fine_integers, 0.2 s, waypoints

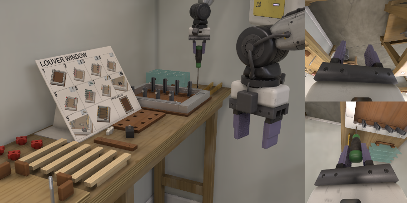R 154 -558 228, -1 0 -100, 98 -21 -1, 29. L 266 400 200, 0 1 -100, -57 82 0, 52. Base. Camera 527 1003 453, -10 -95 -28, -99 10 0
15389,-55773,22848,-24424,-19669,77,2857,26585,40017,20020,-9460,29912,81,5174,0,0,0

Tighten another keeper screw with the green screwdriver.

15283,-55748,22648,-24701,-19381,35,42,26583,40064,20026,-9459,29911,88,5174,7,14,0
